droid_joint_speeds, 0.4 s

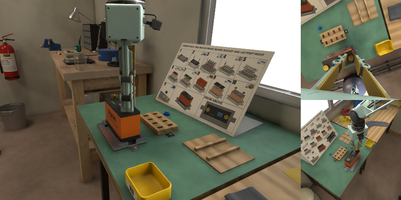R joints 18 44 95 0 41 -168, 819 -249 133, 0 0 -100, -50 -87 0, 34. Torso joints 155. Camera 620 -736 325, 46 82 -34, 88 -48 2

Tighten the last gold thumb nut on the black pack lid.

[0.00, 0.01, -0.01, -0.01, 0.01, 0.01, 0.94, 0.000]
